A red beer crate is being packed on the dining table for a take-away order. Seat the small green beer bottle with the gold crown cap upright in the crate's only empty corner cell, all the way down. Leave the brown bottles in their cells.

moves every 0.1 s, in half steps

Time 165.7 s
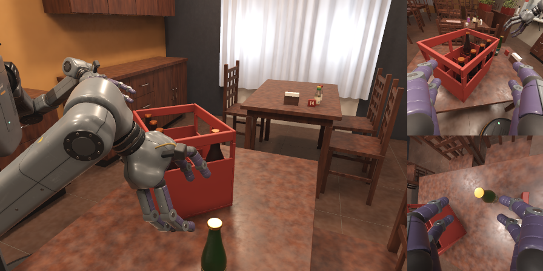C523 R493586370550583525471544415100t522438676i522557676m478557676r478443676e374596343 L413572517576537446445492417151t522588676i522412676m478412676r478588676e282607585

R542516500513514529500t500508500i500494500m500494500r500506500
R540514500513514527500t500507500i500490500m500490500r500510500
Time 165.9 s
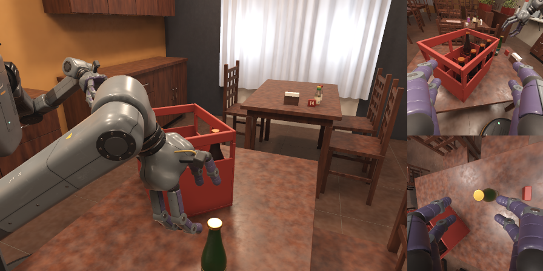C523 R498588370541587527461544419091t522443676i522553676m478553676r478447676e380589341 L413572517576537446445492417151t522588676i522412676m478412676r478588676e282607585

R540514500513514527500t500507500i500494500m500494500r500506500
R536512498513512525500t500508500i500495500m500495500r500505500
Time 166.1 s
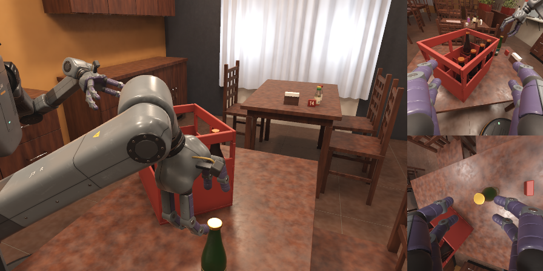C523 R502590370533590529452542423081t522448676i522548676m478548676r478452676e385581340 L413572517576537446445492417151t522588676i522412676m478412676r478588676e282607585

R530510499510510519500t500510500i500495500m500495500r500505500
R520506500507508513500t500505500i500495500m500495500r500505500
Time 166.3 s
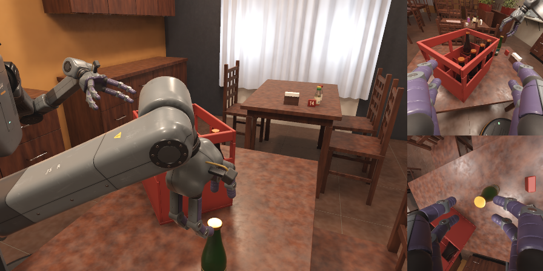C523 R504591370528591531447541426075t522452676i522547676m478547676r478453676e389575340 L413572517576537446445492417151t522588676i522412676m478412676r478588676e282607585

R512504501505506508500t500505500i500495500m500495500r500505500
R506502499502502504500t500505499i500493499m500493499r500507499
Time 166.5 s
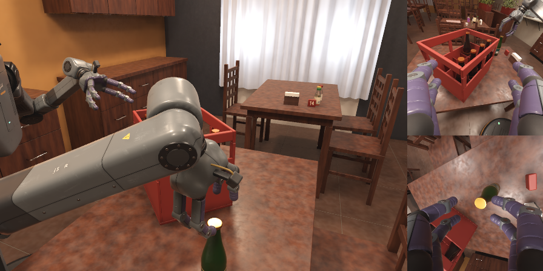C523 R505592370525591532444540428067t522456676i522543676m478543676r478457676e391573341 L413572517576537446445492417151t522588676i522412676m478412676r478588676e282607585

Rt500515497i500480496m500480496r500520496
Rt500505499i500493499m500493499r500507499
